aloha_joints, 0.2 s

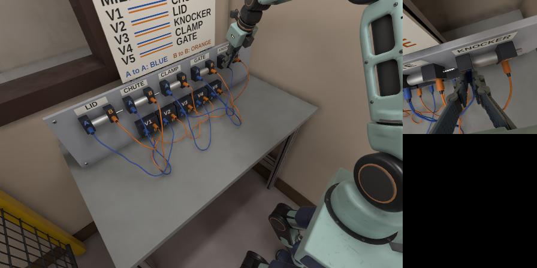R joints 40 36 14 77 1 45 -20, 636 -315 995, 41 -7 -91, -18 -98 -1, 12. Torso joints 303. Camera 178 384 1420, 46 -51 -72, -77 -64 -4
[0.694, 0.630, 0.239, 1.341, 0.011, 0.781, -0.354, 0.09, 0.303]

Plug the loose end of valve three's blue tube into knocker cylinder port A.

[0.695, 0.624, 0.239, 1.348, 0.012, 0.782, -0.354, 0.00, 0.303]
